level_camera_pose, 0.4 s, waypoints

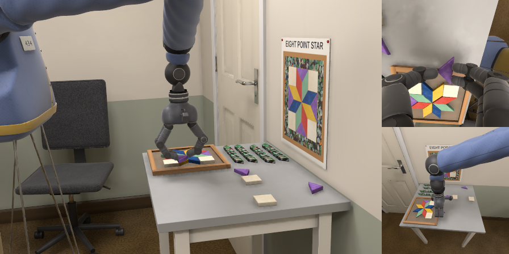R -45 385 1253, 0 100 0, -98 0 -19, 27, tips 0 -26 158, 15 23 160, -15 23 160. Base. Camera 446, -1 22 97, 100 4 0
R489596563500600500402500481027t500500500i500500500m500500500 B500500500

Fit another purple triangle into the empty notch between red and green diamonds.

R477597589499600500402500482012t500505498i500496499m500496499
